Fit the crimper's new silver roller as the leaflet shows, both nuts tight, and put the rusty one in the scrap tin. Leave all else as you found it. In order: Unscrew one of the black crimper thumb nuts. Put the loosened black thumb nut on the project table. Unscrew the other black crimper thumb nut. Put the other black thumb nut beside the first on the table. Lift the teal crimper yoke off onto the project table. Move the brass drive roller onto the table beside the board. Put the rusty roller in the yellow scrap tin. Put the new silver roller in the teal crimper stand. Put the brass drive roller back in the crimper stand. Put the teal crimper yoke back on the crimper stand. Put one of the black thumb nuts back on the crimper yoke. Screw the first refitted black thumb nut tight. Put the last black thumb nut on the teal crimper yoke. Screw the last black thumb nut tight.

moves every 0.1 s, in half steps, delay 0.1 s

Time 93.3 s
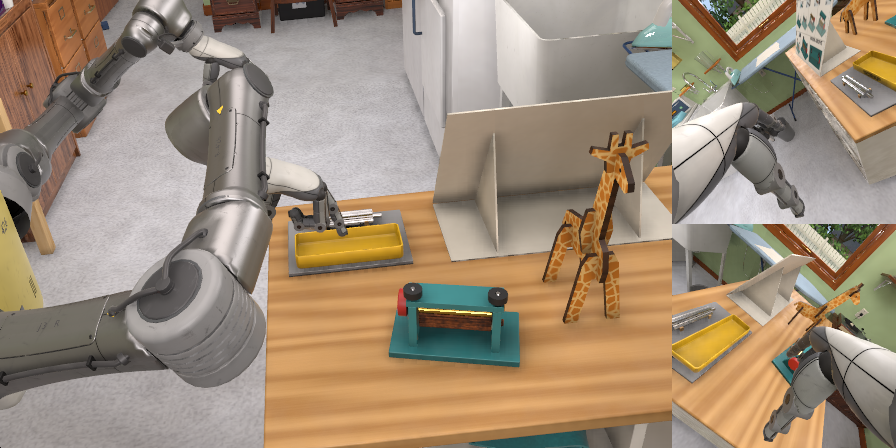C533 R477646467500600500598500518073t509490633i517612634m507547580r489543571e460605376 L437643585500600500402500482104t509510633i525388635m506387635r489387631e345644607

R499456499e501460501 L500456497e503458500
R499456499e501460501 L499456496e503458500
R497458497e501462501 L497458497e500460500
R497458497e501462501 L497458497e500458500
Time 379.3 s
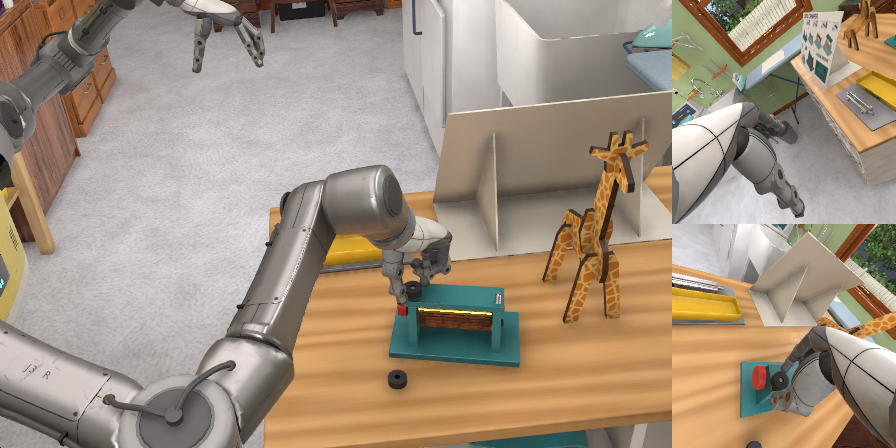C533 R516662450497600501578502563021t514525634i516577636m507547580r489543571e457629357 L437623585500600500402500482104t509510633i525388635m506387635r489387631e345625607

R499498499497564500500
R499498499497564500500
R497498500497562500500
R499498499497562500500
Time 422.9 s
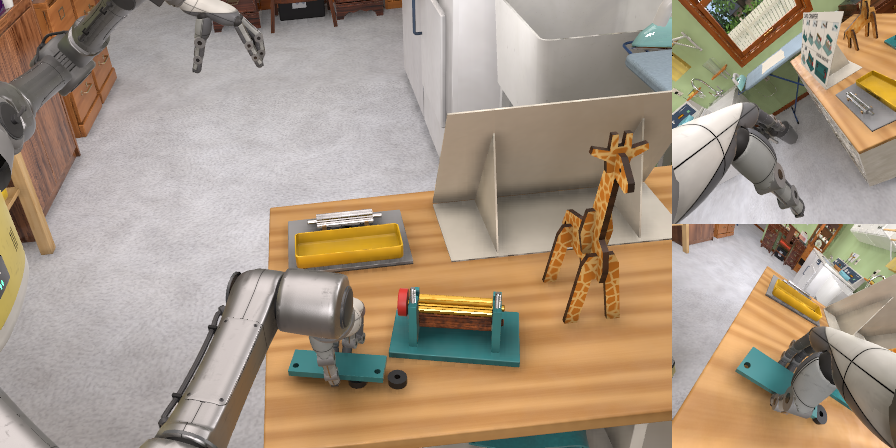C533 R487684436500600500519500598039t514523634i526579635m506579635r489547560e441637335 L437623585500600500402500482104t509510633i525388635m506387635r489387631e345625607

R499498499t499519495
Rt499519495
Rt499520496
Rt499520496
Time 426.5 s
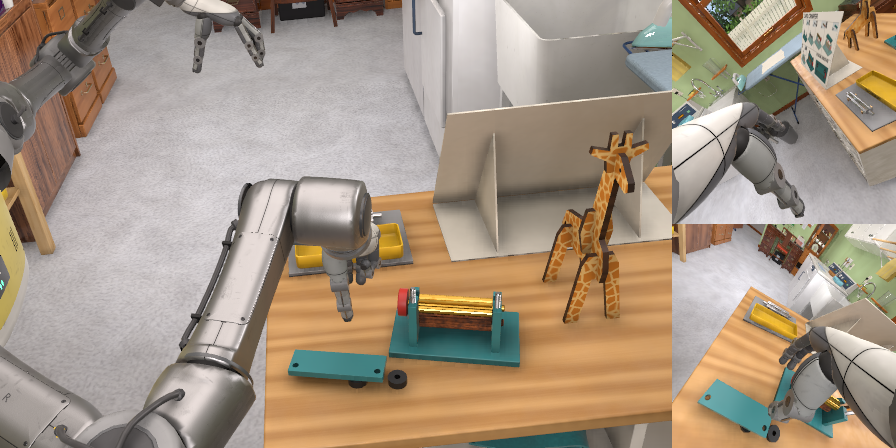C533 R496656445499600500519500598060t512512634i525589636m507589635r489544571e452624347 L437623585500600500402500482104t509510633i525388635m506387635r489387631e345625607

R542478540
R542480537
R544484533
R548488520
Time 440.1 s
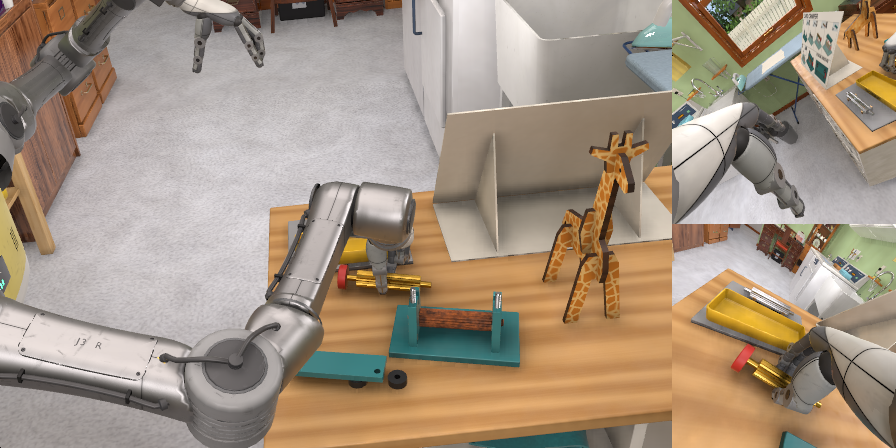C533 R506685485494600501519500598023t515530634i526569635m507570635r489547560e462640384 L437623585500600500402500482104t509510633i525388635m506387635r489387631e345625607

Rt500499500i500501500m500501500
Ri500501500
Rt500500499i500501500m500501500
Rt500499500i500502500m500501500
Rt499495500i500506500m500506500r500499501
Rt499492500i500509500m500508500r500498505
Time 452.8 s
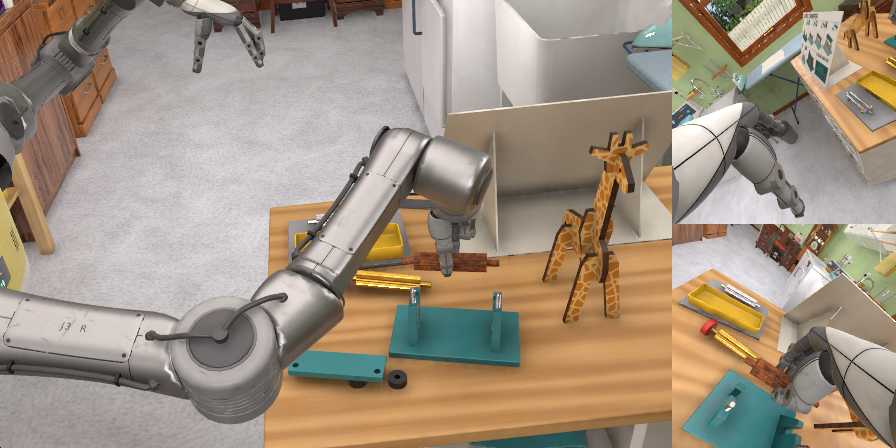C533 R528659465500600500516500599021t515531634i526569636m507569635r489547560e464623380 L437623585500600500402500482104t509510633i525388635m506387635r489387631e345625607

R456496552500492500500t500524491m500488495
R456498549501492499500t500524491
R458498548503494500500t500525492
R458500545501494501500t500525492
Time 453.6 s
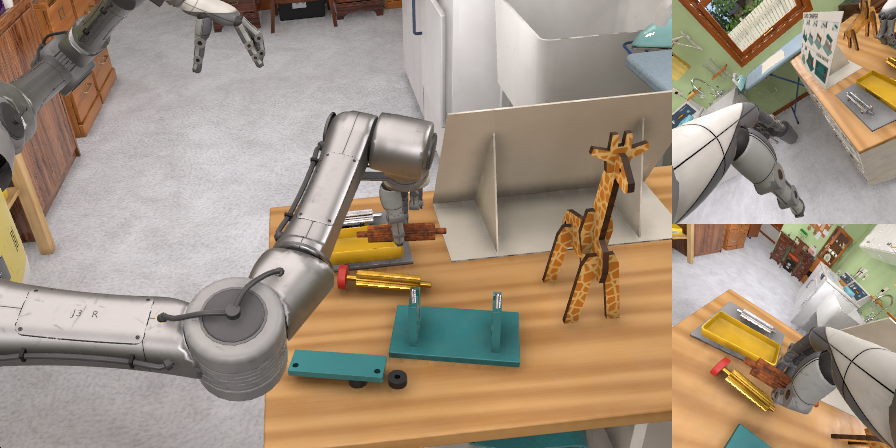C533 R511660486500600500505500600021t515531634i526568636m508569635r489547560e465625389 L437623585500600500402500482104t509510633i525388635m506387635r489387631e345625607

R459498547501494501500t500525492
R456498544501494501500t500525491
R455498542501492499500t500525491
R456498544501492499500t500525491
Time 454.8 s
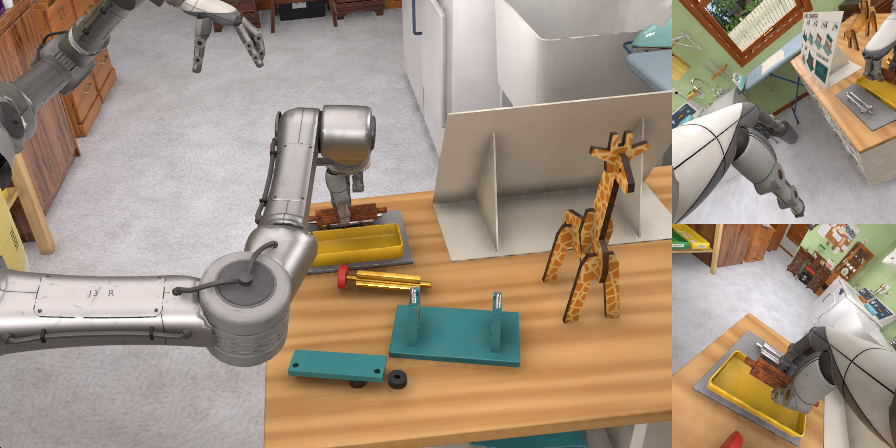C533 R491669510500600499493501600021t515531634i526568636m508569635r489547560e464630404 L437623585500600500402500482104t509510633i525388635m506387635r489387631e345624607

R499534499t500525492
R500526497t500525491
R500514497t500525491
Rt500525492
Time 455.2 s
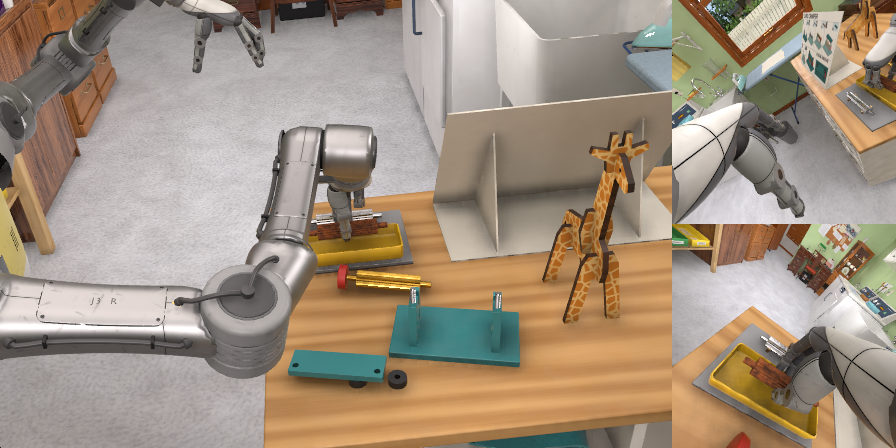C533 R491675510500600499493501600021t515531634i526568636m508569635r489547560e464634404 L437623585500600500402500482104t509510633i525388635m506387635r489387631e345624607

Rt500525492
Rt500525492
Rt500525491
Rt500525491
Rt500525492
R497498497t500525492
R497502497t500525492
R497506497t500525492
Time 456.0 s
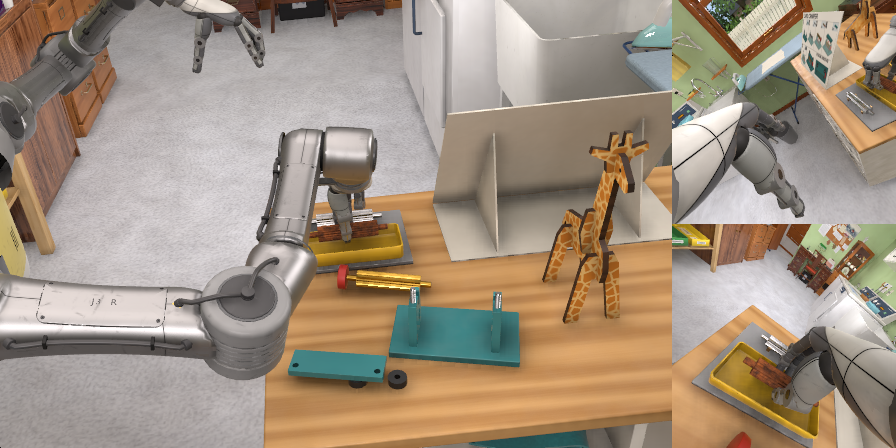C533 R491676510500600500493500600021t515531634i526568636m508569635r489547560e463635404 L437623585500600500402500482104t509510633i525388635m506387635r489387631e345624607

R497508497t500525492
R497508497t500525491
R499508499t500525491
R499508499t500525491
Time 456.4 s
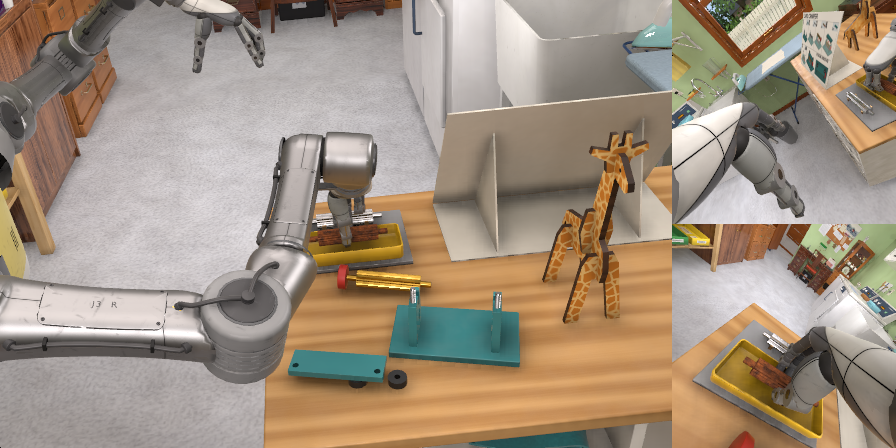C533 R491678510500600499493501600021t515531634i526568636m508569635r489547560e463636404 L437623585500600500402500482104t509510633i525388635m506387635r489387631e345624607

R497508497t500525492
R499508496t500525492
R497496497t501525492
Rt501525492
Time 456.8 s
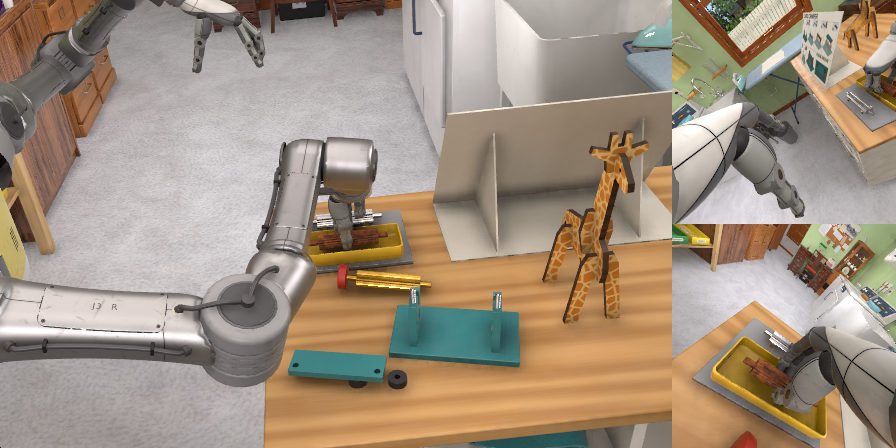C533 R491680510500600500493500600021t515530634i526568636m508569635r489547560e463637404 L437623585500600500402500482104t509510633i525388635m506387635r489387631e345624607

R499496499t501525492
Rt501525492
Rt501525491m498489496
Rt501525491
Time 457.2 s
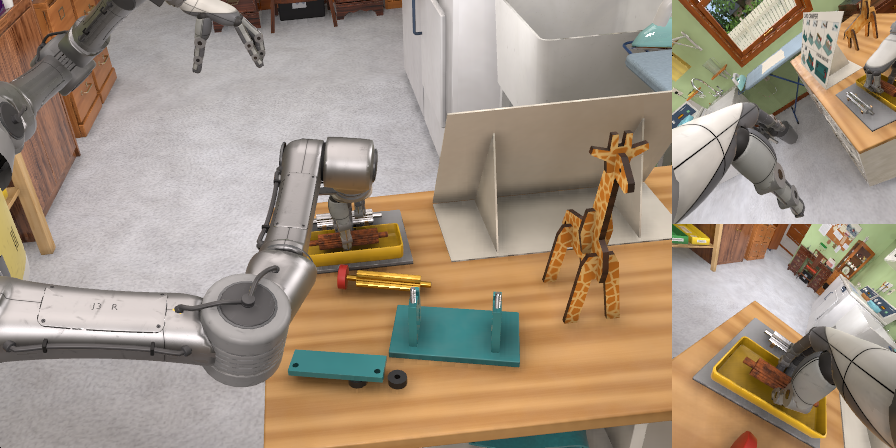C533 R491680510500600500493500600021t515531634i526568636m507569635r489547560e463637404 L437623585500600500402500482104t509510633i525388635m506387635r489387631e345624607

Rt501524492i498488496m499489496
Rt500512497i499494498m500495498
Rt500499500i500499500m501500500
Ri500501500m501501500
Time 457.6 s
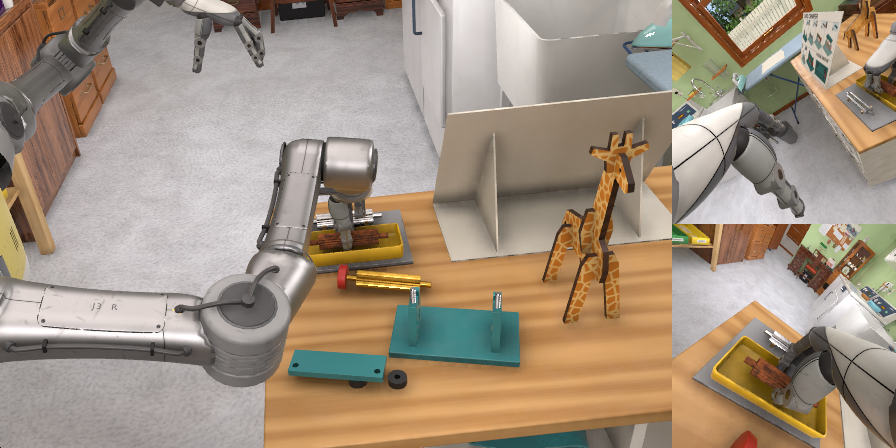C533 R491680510500600500493500600023t515529634i525569636m507569636r489547560e463637404 L437623585500600500402500482104t509510633i525388635m506387635r489387631e345624607

hold
R499498499t500501500i500501500m500502500
Rt500497500i500505500m500504500r500498505
hold
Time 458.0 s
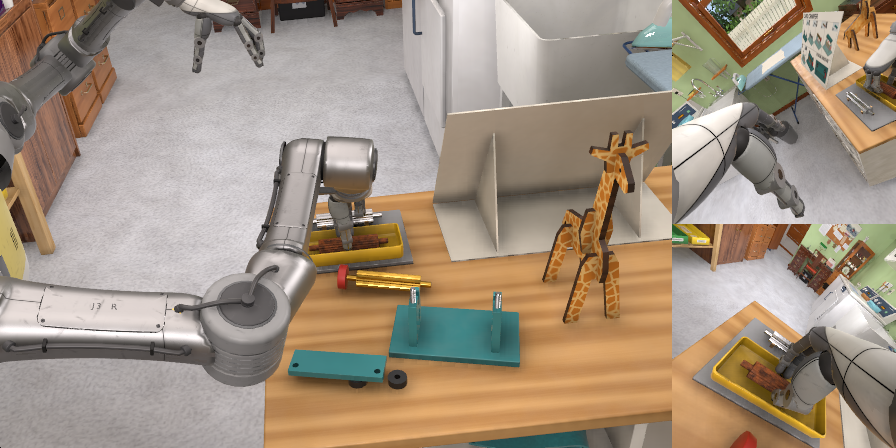C533 R491679510500600500493500600025t515529634i525571636m507570635r489546561e463637404 L437623585500600500402500482104t509510633i525388635m506387635r489387631e345624607

Rm500505500
Rt500499500
Rt500501500m499505501
hold
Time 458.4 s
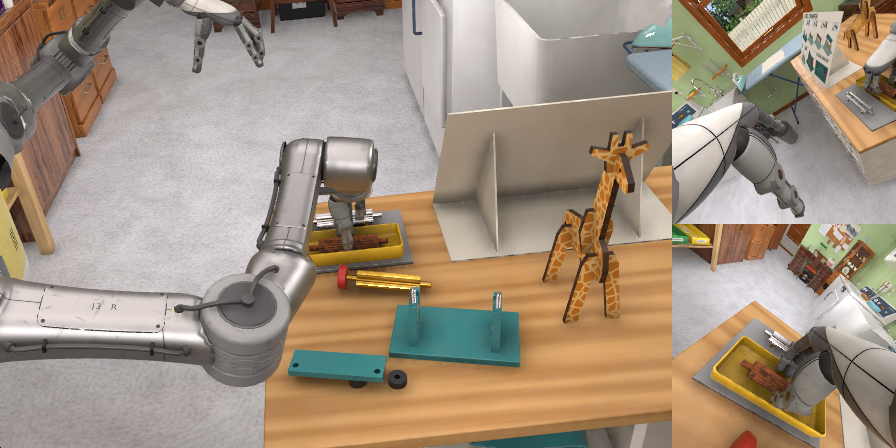C533 R491679510500600500493500600030t515526634i525574636m507572634r489545565e463637404 L437623585500600500402500482104t509510633i525388635m506387635r489387631e345624607

hold
Rm500505501
hold
hold
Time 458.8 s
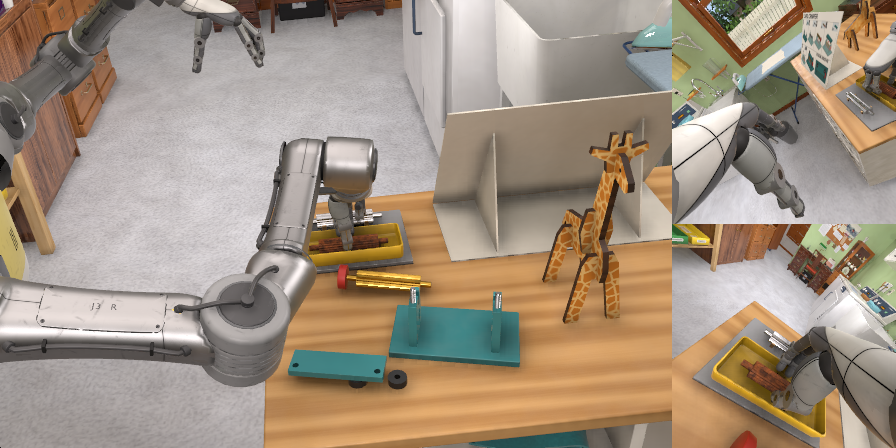C533 R491679510500600500493500600030t515527634i525574636m507573634r489545565e463637404 L437623585500600500402500482104t509510633i525388635m506387635r489387631e345624607

R497492497m500505502
R497484497m501505502
R497474497
R499466499m500499500r500499501
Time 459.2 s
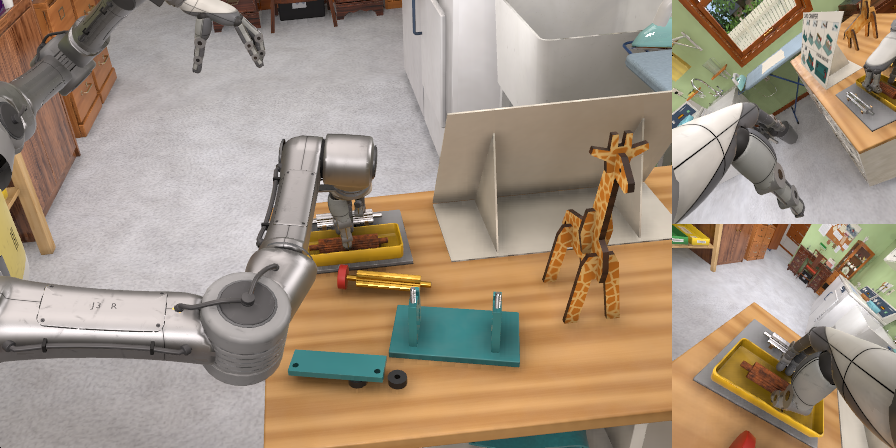C533 R491677510500600500493500600032t515527634i525574636m507578636r489545565e463635404 L437623586500600500402500482104t509510633i525388635m506387635r489387631e345625607

R499462501m500497499r500499504
R499464510r500499504
R497474525m500498499r500500504
R494484540
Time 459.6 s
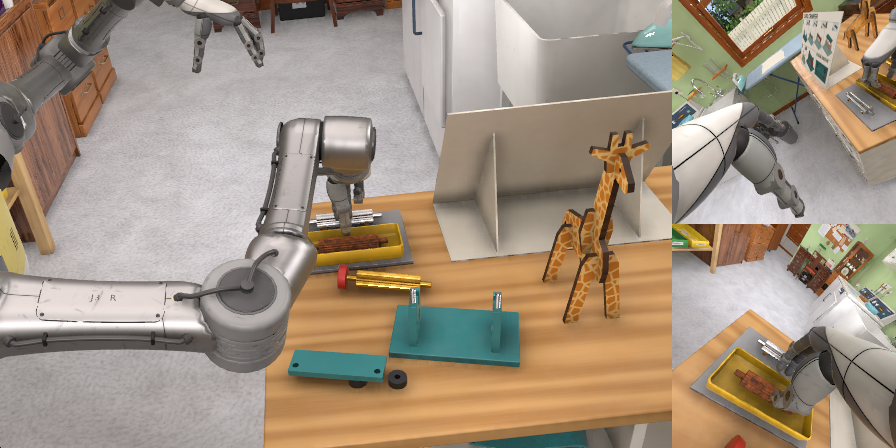C533 R491670513500600500493500600031t515527634i525574636m507575635r489544570e464631407 L437623585500600500402500482104t509510633i525388635m506387635r489387631e345624607

R493492547r500500502
R494494548
R493494549
R493496549
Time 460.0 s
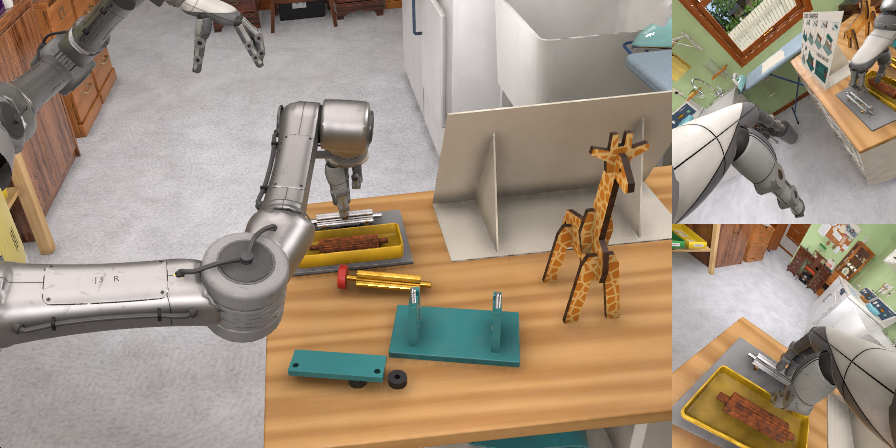C533 R490669524500600499493501600030t515527634i525574636m507574635r489544571e462629418 L437623585500600500402500482104t509510633i525388635m506387635r489387631e345624607

R496500547
R496508538
R496516524
R497522508501498499500
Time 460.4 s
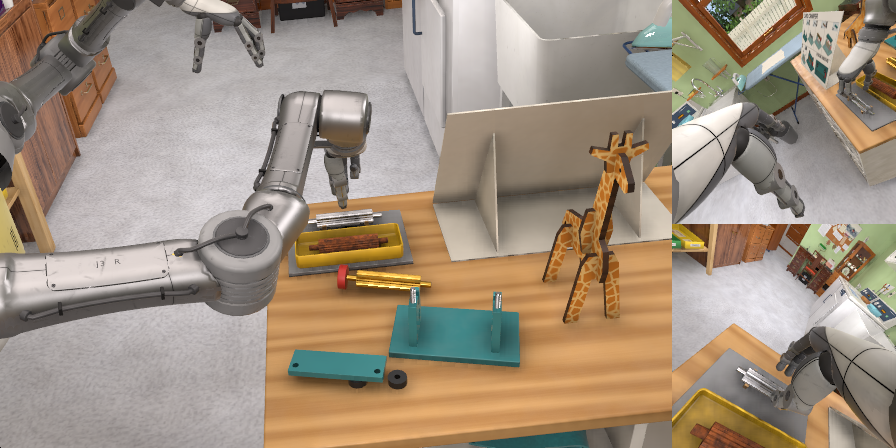C533 R489671532500600499493501600030t515527634i525574636m507574635r489544571e460629427 L437623586500600500402500482104t509510633i525388635m506387635r489387631e345624607

R499522499
R501518496
hold
hold
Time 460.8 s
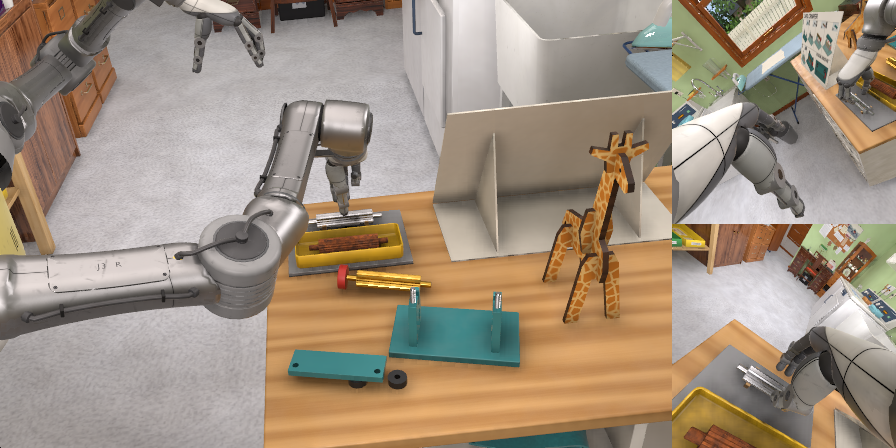C533 R490675532500600500492500600030t515527634i525574636m507574635r489544571e459631427 L437623585500600500402500482104t509510633i525388635m506387635r489387631e345624607

R497498497
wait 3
R497500497t499497500i500503500m500503500
R497504497
R497508497
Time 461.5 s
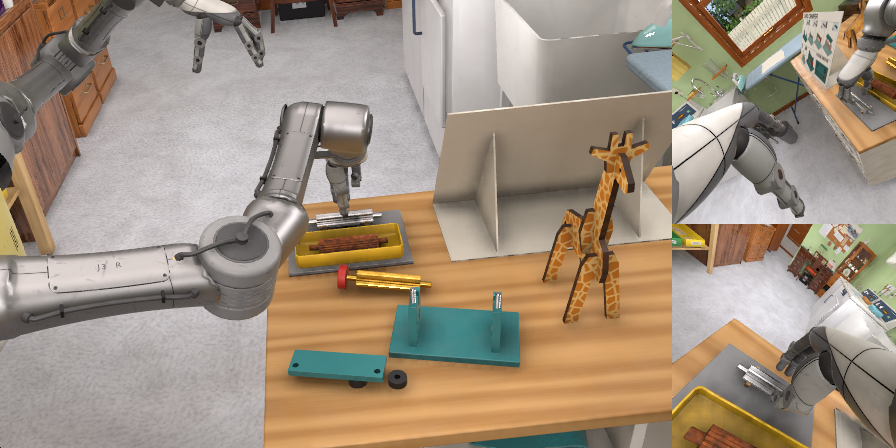C533 R490676532500600500492500600033t515526634i525576636m507576635r489544571e459632427 L437623585500600500402500482104t509510633i525388635m506387635r489387631e345624607

R499510496
R499510496
R499508496
R499508499
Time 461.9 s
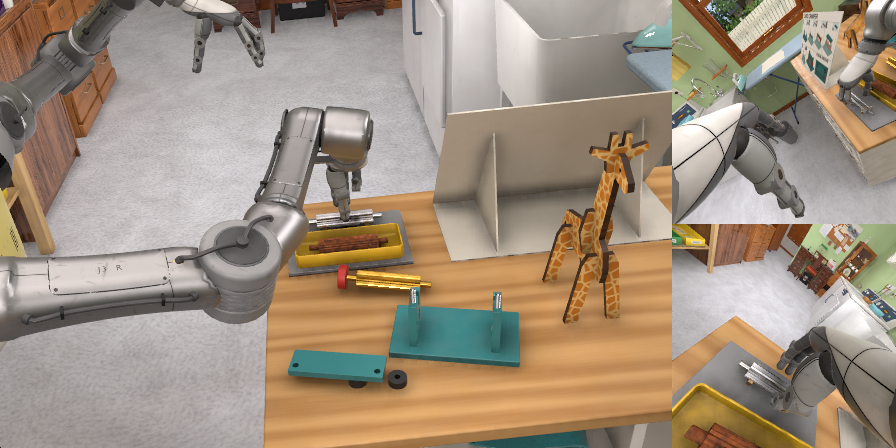C533 R490678532500600500492500600036t514524634i525577636m507577635r489544571e459633427 L437623585500600500402500482104t509510633i525388635m506387635r489387631e345624607

R499508499
R497510497
R497510497
R499510499
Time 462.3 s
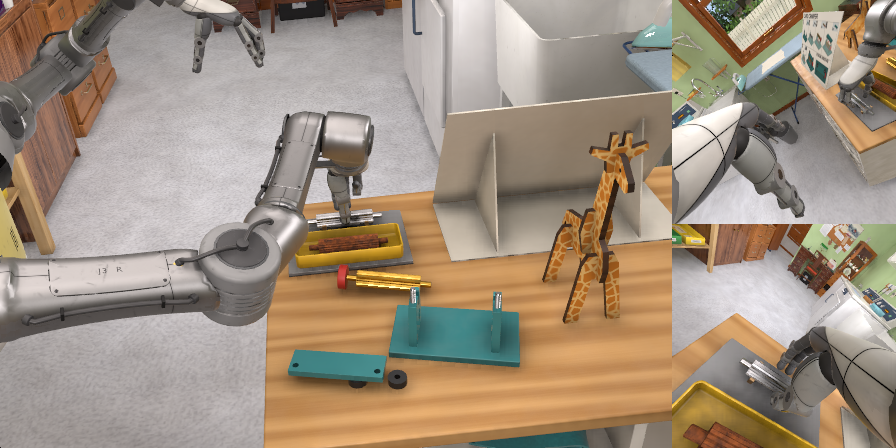C533 R490680532500600500492500600036t514524634i525577636m507577635r489544571e459635427 L437623585500600500402500482104t509510633i525388635m506387635r489387631e345624607

R499508499e497500506
R499508499e497500506
R497508497e497502506
R497510497
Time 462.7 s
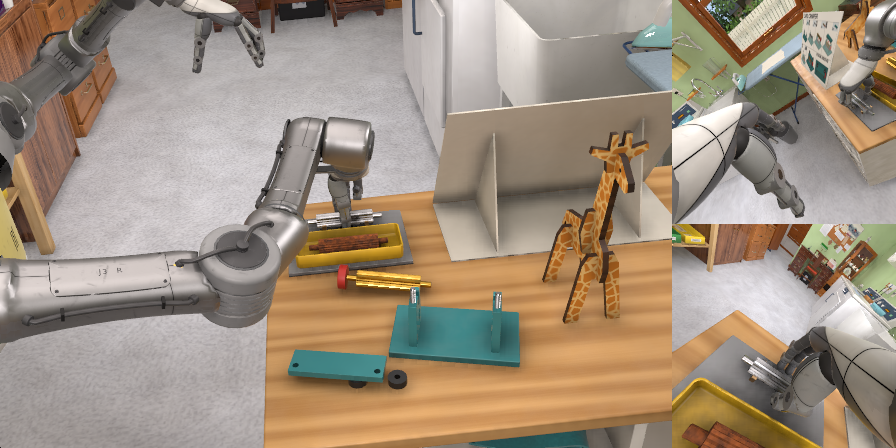C533 R490683532500600500492500600036t514524634i525577636m507577635r489544571e458635427 L437623585500600500402500482104t509510633i525388635m506387635r489387631e345624607

hold
R497500497
hold
hold
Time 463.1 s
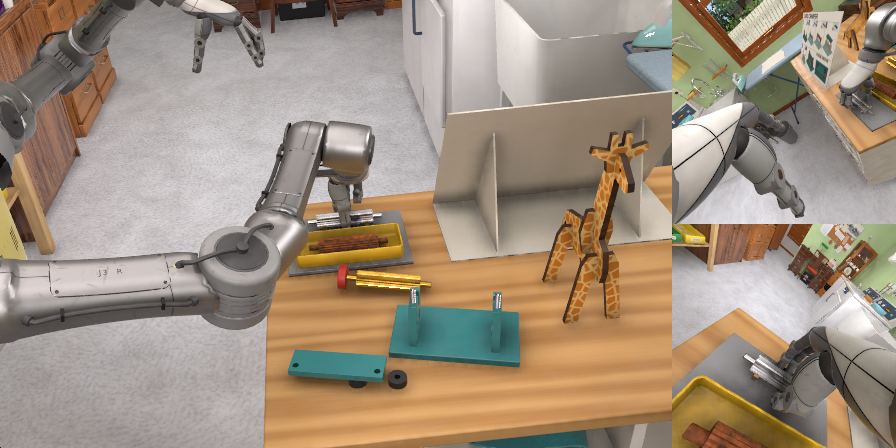C533 R490684532500600500492500600036t514524634i525577636m507577635r489544571e458635427 L437623585500600500402500482104t509510633i525388635m506387635r489387631e345624607

R496498499t500503500i500497500m500498500
R496498499500502500500t501505500i500494500m500495500
Rt501505500i500494500
Rt501504500i500494499m500495500
Rt501504500i500493499m500495500
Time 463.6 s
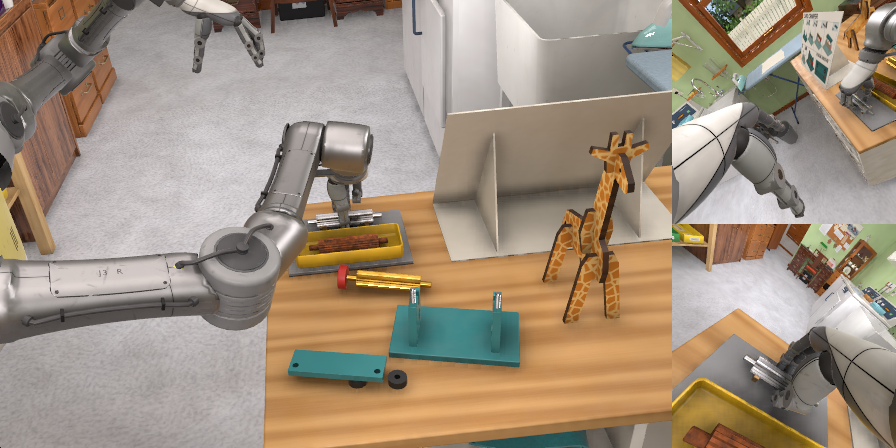C533 R490684532500600500493500600027t515529634i525572636m507573635r489544571e458636427 L437623585500600500402500482104t509510633i525388635m506387635r489387631e345624607

R499498499t500501500i500494500m500495500
Ri500499500m499500500
Rt501510497i499497498m499497498r500500499
Rt502521494i499493497m499493497r500500497
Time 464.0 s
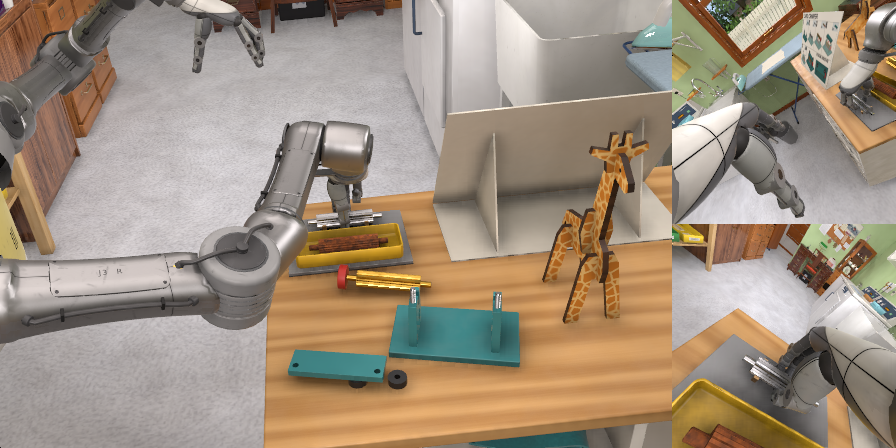C533 R490684533500600500493500600024t515529634i526569636m507570635r489544571e458636427 L437623585500600500402500482104t509510633i525388635m506387635r489387631e345624607

Rt503526491i498488496m500489495
Rt502524492r500500497
Rt502524492i498487496m500489496r500500497
Rt502524492r500500497
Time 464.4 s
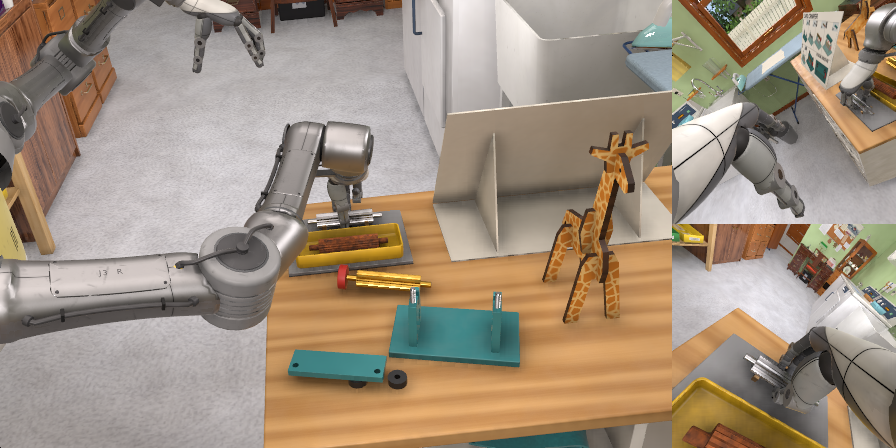C533 R490684532500600500493500600021t516532634i525569635m507569635r489544568e458636427 L437623585500600500402500482104t509510633i525388635m506387635r489387631e345624607

Rt502524492r500500497
Rt502524492r500501497
Rt502524492r500501497
Rt502524492r500501497
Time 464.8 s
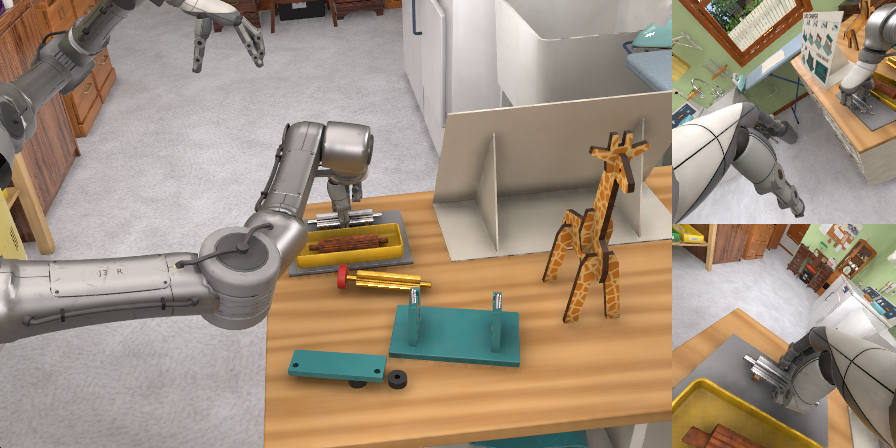C533 R490684533500600500493500600021t515532634i525569635m507569635r489544564e458636427 L437623585500600500402500482104t509510633i525388635m506387635r489387631e345624607

Rt502524492
Rt502524492r500501498
R497496497t502524492
Rt502524492r500501499
Rt502524492
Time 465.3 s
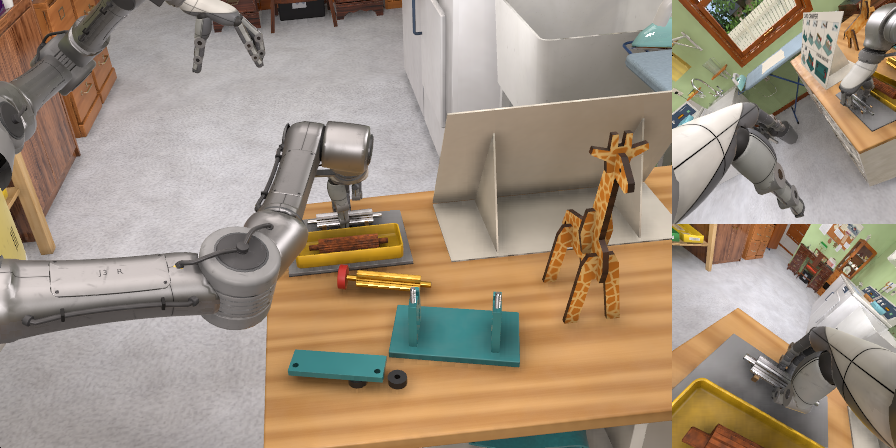C533 R490684533500600500493500600021t515532634i525569635m507569635r489546560e458636427 L437623585500600500402500482104t509510633i525388635m506387635r489387631e345624607

Rt501524492
Rt501524492
R499490496t501524492
R499482496t501524492
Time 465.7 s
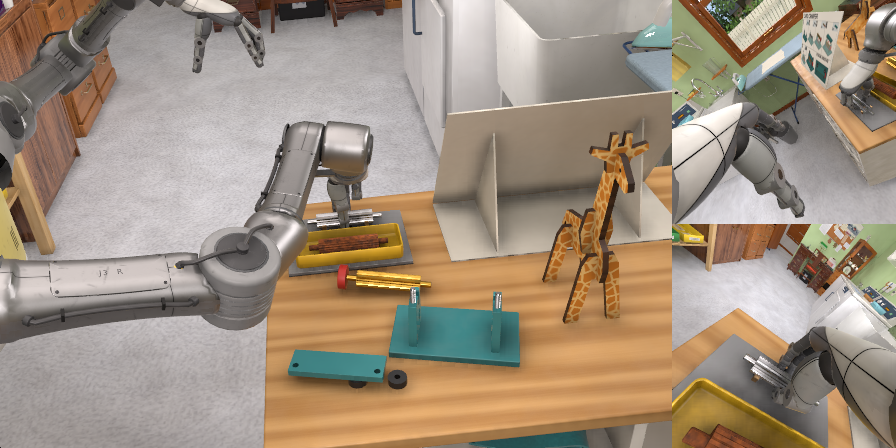C533 R490684532500600500493500600021t515532634i525569635m507569635r489546560e458635427 L437623585500600500402500482104t509510633i525388635m506387635r489387631e345624607

R499474499t501524492
R497468497t501524492
R497458497t501524492
R499448496t501524492
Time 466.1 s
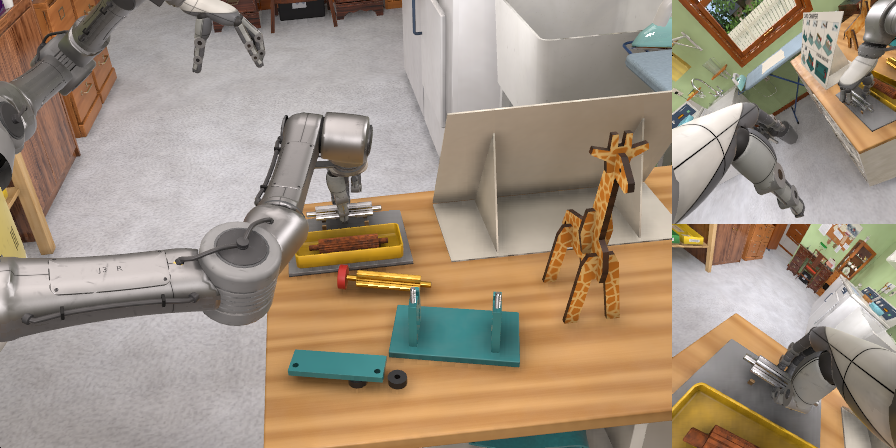C533 R490678532500600500493500600021t515532634i525569635m507569635r489546560e459632427 L437623585500600500402500482104t509510633i525388635m506387635r489387631e345624607

R500438497t501524492
R501434496t501524492
R503436494t501524492i498488497
R504446487t501524492
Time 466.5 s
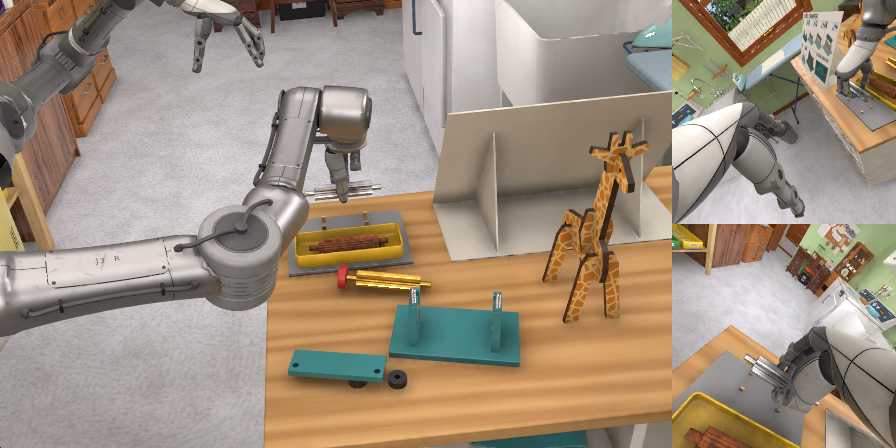C533 R490665532500600500493500600021t515532634i525569635m507569635r489546560e460626427 L437623585500600500402500482104t509510633i525388635m506387635r489387631e345624607

R507458479t501524492
R511468472500502500500t501524492i499488496
R517478463500504500500t501524492
R518486459500506500500t501524492e510492473
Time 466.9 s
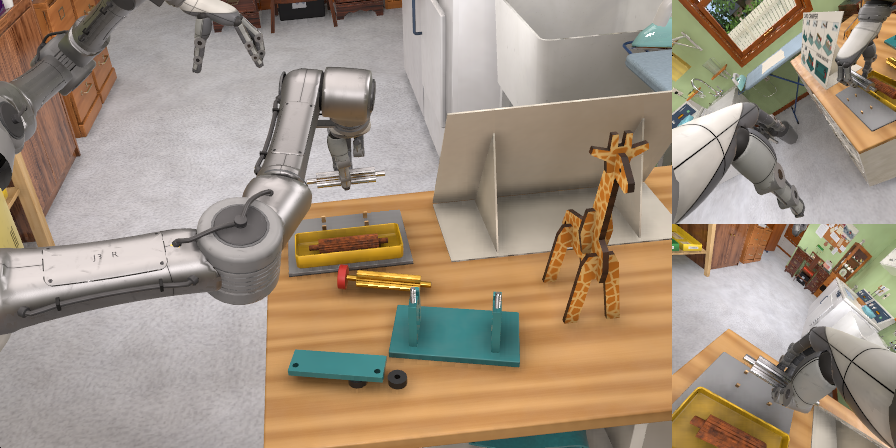C533 R493659527500600500494500600021t515532634i526569635m507569635r489546560e462623422 L437623585500600500402500482104t509510633i525388635m506387635r489387631e345624607

R524492453500506500500t501524492e508494463
R527494451501504501500t501524492
R528494449501504501500t501524492
R528494449500506500500t501524492
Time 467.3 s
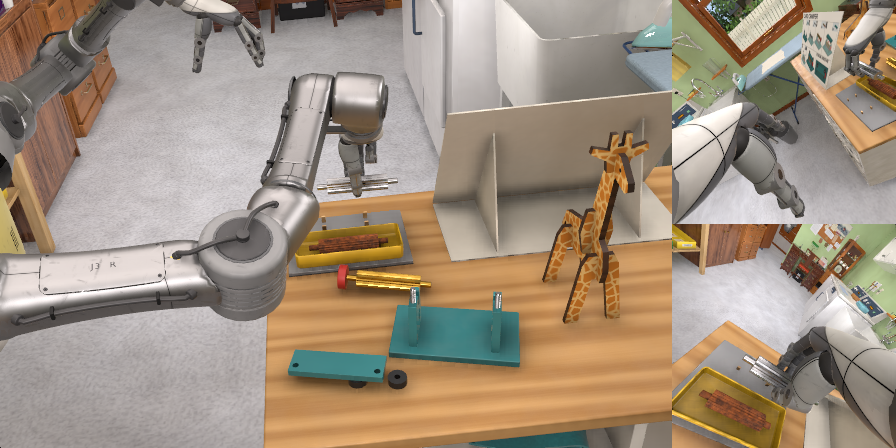C533 R499658517500600500498500600021t515532634i526568635m507569635r489546560e464623414 L437623585500600500402500482104t509510633i525388635m506387635r489387631e345624607

R525494449499506499500t501524492
R525496449500506500500t501524492
R527496448500504500500t501524492
R528496449500504500500t501524492
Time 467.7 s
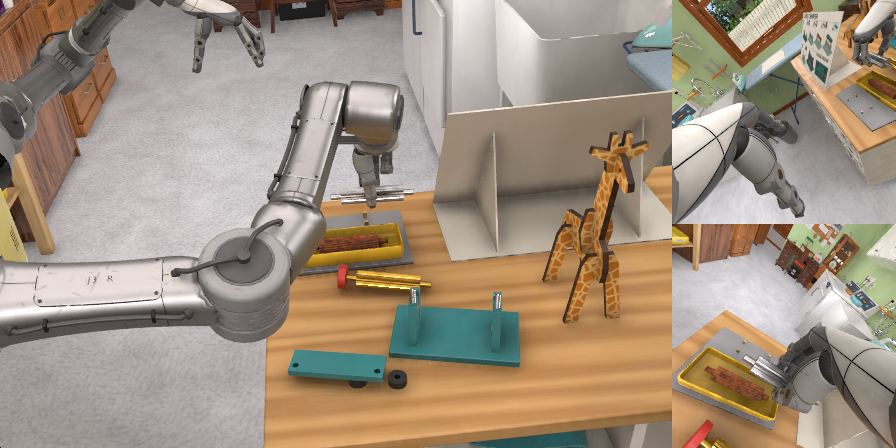C533 R505658507500600500502500600021t515532634i526568635m507569635r489546560e465623405 L437623585500600500402500482104t509510633i525388635m506387635r489387631e345625607

R527498451500506500500t501524492
R527498448499506501500t501524492
R525496446499504501500t501524492
R527494448500504500500t501524492
